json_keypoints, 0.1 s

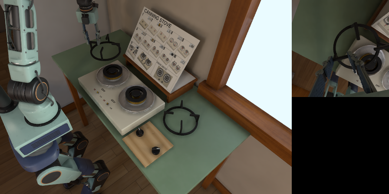R 440 275 215, 1 1 -100, 71 -71 0, 47. Base. Camera 28 -707 895, 42 51 -75, 78 -62 1
{"arm": {"points": [438.5, 273.2, 334.6, 416.1, 298.8, 214.7, 463.5, 251.2, 214.6]}, "base": [0.0, 0.0, 0.000]}

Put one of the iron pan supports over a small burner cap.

{"arm": {"points": [417.1, 214.7, 333.0, 398.1, 234.4, 212.7, 438.7, 193.4, 213.4]}, "base": [-0.1, 0.1, 0.000]}
